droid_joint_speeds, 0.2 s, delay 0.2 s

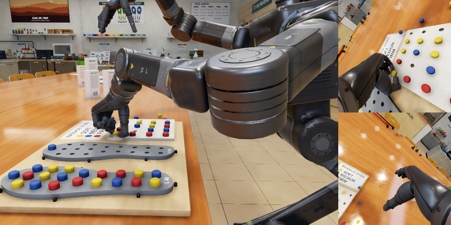R joints 112 27 -64 86 -113 102 -129, 582 -118 323, 0 0 -100, 100 0 0, 96, tips 15 -12 123, 21 106 124, 4 106 125, -13 107 122, -28 104 102. L joints 74 49 -70 108 63 -60 18, 529 147 15, 0 0 -100, -78 63 0, 11, tips 18 -28 107, 17 -66 107, 7 -43 74, -10 -40 66, -21 -39 59. Torso joints 180. Camera 346 770 230, 6 -97 -22, -100 -6 1

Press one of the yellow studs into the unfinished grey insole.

[0.00, 0.00, 0.00, 0.00, 0.00, 0.00, 0.00, 0.00, 0.000, 0.000, 0.000, 0.000, 0.000, 0.000, 0.000, 0.000, 0.000, 0.000, 0.000, 0.000, 0.000, 0.000, 0.000, 0.00, 0.00, 0.00, 0.00, 0.00, 0.00, 0.00, 0.97, 0.000, 0.000, 0.000, -0.001, 0.019, -0.003, 0.000, 0.000, 0.000, 0.000, 0.000, 0.000, 0.000, 0.000, 0.000, 0.000]
